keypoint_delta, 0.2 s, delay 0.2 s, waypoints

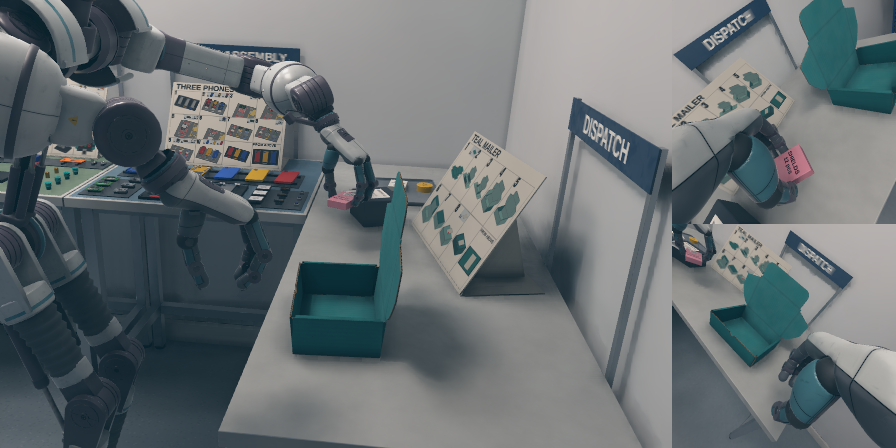R -151 398 818, 0 100 0, 96 0 27, 36, tips 21 30 153, 30 86 154, 6 86 154. L 42 462 1409, 0 100 0, -87 0 50, 46, tips 22 -23 153, 30 -90 154, 6 -90 154. Base. Camera 1447, 1 36 93, 100 -4 0

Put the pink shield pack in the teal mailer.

R501500500495500500504500502t500500500m500500500 L473500449515499495486499504t502479496i500514497m500507498 B500500500
